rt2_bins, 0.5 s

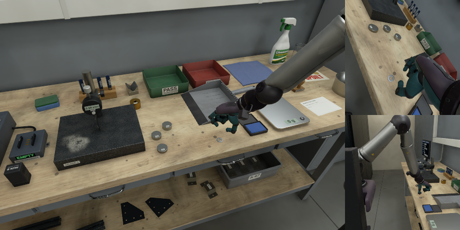R 244 -459 45, 0 0 -100, 58 -82 0, 18, tips 17 24 107, 17 70 108, 6 44 74, -10 40 66, -21 39 60. Camera 599 49 603, -23 -74 -64, -96 30 0

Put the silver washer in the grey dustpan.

0 131 133 104 128 128 128 207 128 128 128 128 128 128 128 128 128 128 128 128 128 128 128
